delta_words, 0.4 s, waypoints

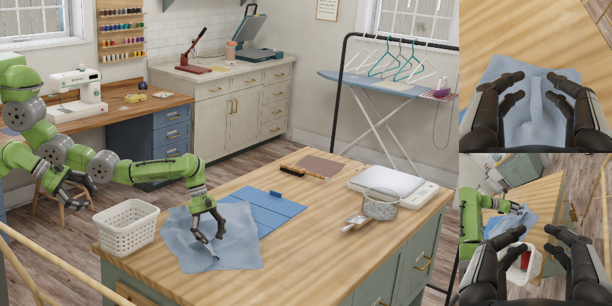R -403 746 1490, 85 53 -1, -31 48 -82, 28, tips 19 -22 146, 18 22 147, -18 22 147, -18 -22 147. L -18 924 1584, 32 88 -34, -90 17 -39, 35, tips 18 25 147, 18 -25 147, -18 -26 146, -18 26 146. Camera 1924, 2 36 93, 100 -5 0

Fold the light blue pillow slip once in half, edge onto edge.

R right 0 open 1t500500500i500500500m500500500r500500500 L right 11 down 52 near 5 tipnear 2 tipleft 4 open 10t500505500i500495500m500495500r500504500
